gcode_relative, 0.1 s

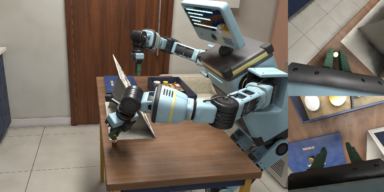R 515 -316 127, 0 0 -100, -1 100 0, 55. L 702 292 55, 26 -43 -87, -85 -53 0, 15. Base. Camera 785 1279 589, -18 -92 -35, -98 18 4

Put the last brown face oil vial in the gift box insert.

T2 G91 G1 X-2.0 Y3.1 Z3.8 A0.0 B0.0 C0.0 S9.4
